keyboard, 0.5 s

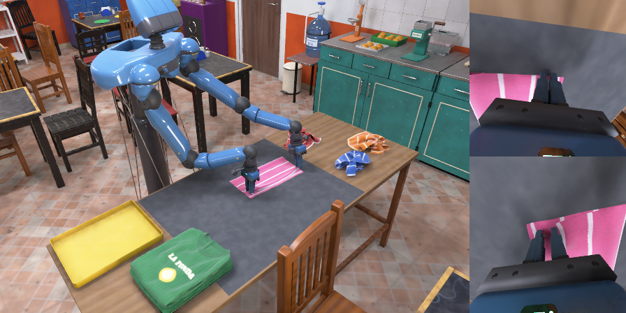R 39 1160 1416, -2 100 -5, -57 3 82, 17. L 319 1157 1620, 13 97 -19, 56 -23 -80, 8. Base. Camera 1981, -2 56 83, 100 3 0

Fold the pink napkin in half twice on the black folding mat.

R> r1 x2 L> s1 z7
